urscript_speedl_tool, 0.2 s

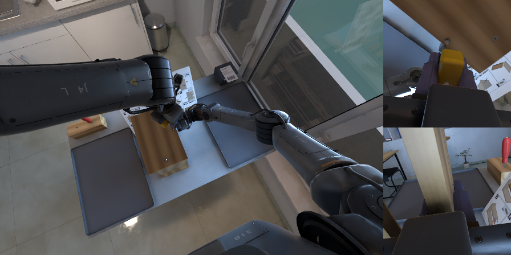R -149 744 258, -92 -1 -38, -38 0 92, 20. L -77 536 212, 0 100 -1, -80 1 60, 26. Base. Camera 964, 0 94 33, 100 0 0

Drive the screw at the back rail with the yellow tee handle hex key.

speedl(in_tool([0.000, 0.000, 0.000, 0.00, 0.00, 0.00]), a=5) # right
rq_move(255) # right
speedl(in_tool([0.004, 0.005, 0.003, -0.01, -0.01, 1.91]), a=5) # left
rq_move(255) # left
set_base([0.000, 0.000, 0.00])
